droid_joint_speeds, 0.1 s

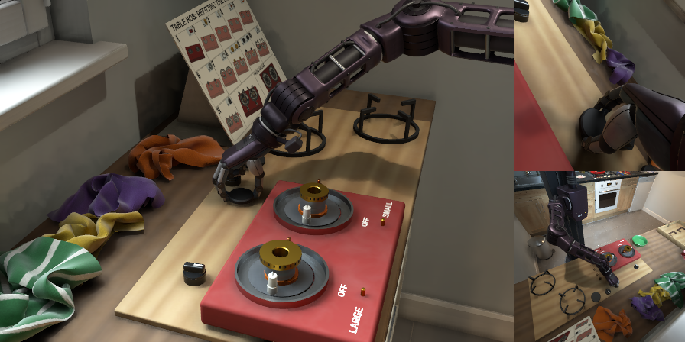R joints 93 40 -120 72 74 -34 45, 642 -233 25, -1 0 -100, 100 5 -1, 41, tips 13 11 105, 20 64 105, 5 64 105, -8 34 49, -18 33 44. Torso joints 585. Base. Camera 612 681 586, 0 -87 -49, -100 0 0

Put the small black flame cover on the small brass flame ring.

[0.04, 0.02, 0.01, 0.05, -0.01, -0.04, 0.02, 0.67, 0.000, 0.000, 0.000, 0.000, 0.000, 0.000, 0.000, 0.000, 0.000, 0.001, 0.010, -0.006, -0.002, 0.010, -0.006, 0.000, 0.000, 0.000, 0.00]
